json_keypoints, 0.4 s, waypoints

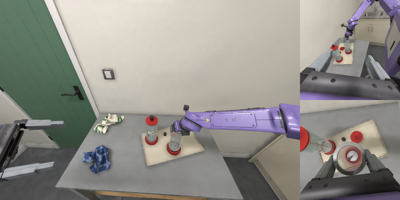R 530 -147 229, 47 5 -88, 11 -99 0, 79. L 274 263 479, 40 -84 -36, -91 -30 -30, 94. Base. Camera 138 4 731, 80 4 -60, 5 -100 0
{"right": {"points": [473.0, -152.5, 334.8, 524.6, -97.5, 229.2, 535.3, -195.7, 229.5]}, "left": {"points": [226.1, 363.9, 521.8, 222.0, 245.5, 461.6, 325.3, 279.6, 495.6]}, "base": [0.0, 0.0, 0.000]}

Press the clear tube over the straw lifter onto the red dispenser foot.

{"right": {"points": [472.6, -152.3, 331.6, 524.9, -102.4, 226.0, 534.4, -190.6, 226.3]}, "left": {"points": [225.2, 364.3, 522.2, 221.1, 245.9, 462.1, 324.4, 279.9, 496.1]}, "base": [-0.4, 0.0, 0.001]}
